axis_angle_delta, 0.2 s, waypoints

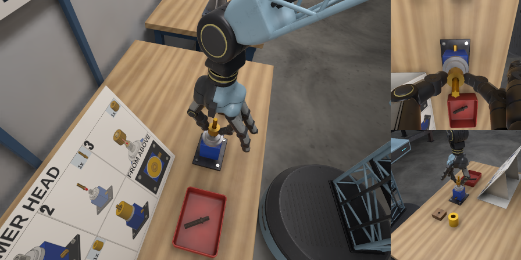R 654 -26 137, -1 0 -100, -96 28 0, 24, tips 0 -25 175, 30 103 173, 0 22 177, -30 95 176. Camera 696 323 618, 2 -57 -82, -100 -6 2

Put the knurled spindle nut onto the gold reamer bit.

position: 0.1 -0.1 0.1; rotation: -0.01 0.00 -1.00 0.5; gripper: 0.9; thumb: 0.0 0.5 -0.2; index: 0.0 0.2 -0.1; middle: 0.0 -1.0 -0.3
